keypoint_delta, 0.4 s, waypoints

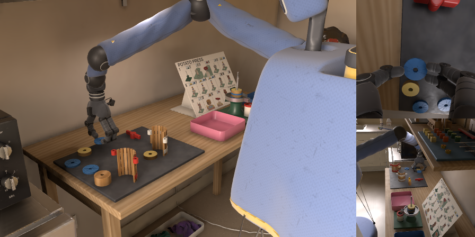R -315 598 1260, 0 100 0, 77 0 -64, 46, tips 0 -37 160, 15 32 161, -15 32 160. Base. Camera 645, 0 37 93, 100 0 0

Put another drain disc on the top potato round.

R623479589499492522455505521t500506498i500496499m500496499 B500500500
